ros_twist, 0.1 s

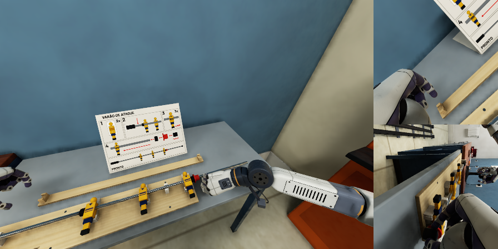R 421 -134 59, 65 30 -70, -42 91 0, 7, tips 15 31 124, 15 62 125, 7 43 66, -10 40 59, -21 40 53. L 400 486 174, 0 0 -100, -100 0 0, 32, tips 15 -14 124, 15 -79 125, 6 -43 74, -10 -41 66, -21 -39 60. Base. Camera 137 -12 574, 81 -11 -57, -13 -99 0

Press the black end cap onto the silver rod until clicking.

right_twist: {linear: {x: -0.006, y: -0.003, z: 0.061}, angular: {x: 0.00, y: 0.00, z: 0.00}}
right_gripper: {position: 0.000}
right_thumb: {thumb_x: 0.000, thumb_y: 0.000, thumb_z: 0.000}
right_index: {index_x: 0.000, index_y: 0.000, index_z: 0.000}
right_middle: {middle_x: 0.001, middle_y: 0.011, middle_z: 0.011}
right_ring: {ring_x: 0.000, ring_y: 0.000, ring_z: 0.000}
right_little: {little_x: 0.000, little_y: 0.000, little_z: 0.000}
left_twist: {linear: {x: 0.000, y: 0.000, z: 0.000}, angular: {x: 0.00, y: 0.00, z: 0.00}}
left_gripper: {position: 0.032}
left_thumb: {thumb_x: 0.000, thumb_y: 0.000, thumb_z: 0.000}
left_index: {index_x: 0.000, index_y: 0.000, index_z: 0.000}
left_middle: {middle_x: 0.000, middle_y: 0.000, middle_z: 0.000}
left_ring: {ring_x: 0.000, ring_y: 0.000, ring_z: 0.000}
left_little: {little_x: 0.000, little_y: 0.000, little_z: 0.000}
cmd_vel: {linear: {x: 0.000, y: 0.000}, angular: {z: 0.00}}
